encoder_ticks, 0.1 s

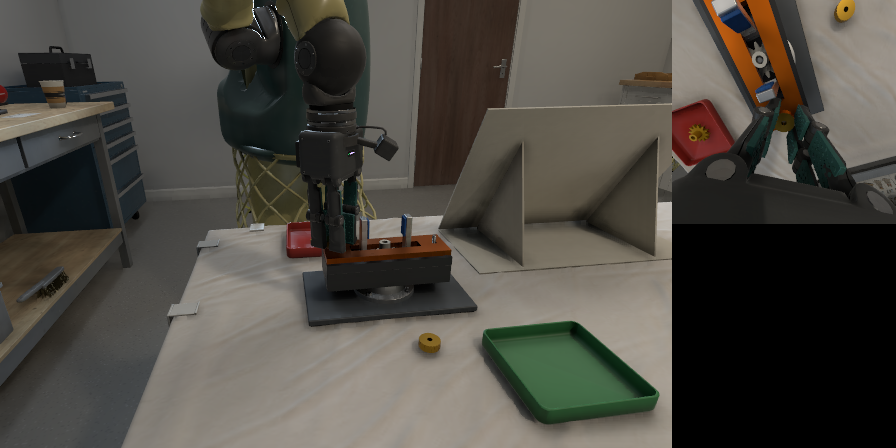R joints 139 13 1 114 -25 -26 165, 667 -290 108, 0 0 -100, 50 -87 0, 21. Torso joints 590. Base. Camera 1126 -552 334, -80 47 -37, 51 86 -1
3628,2198,2063,3351,1767,1755,3922,21,590,0,0,2048

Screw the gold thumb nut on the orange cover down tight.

3628,2193,2061,3351,1770,1754,3918,13,590,0,0,2048
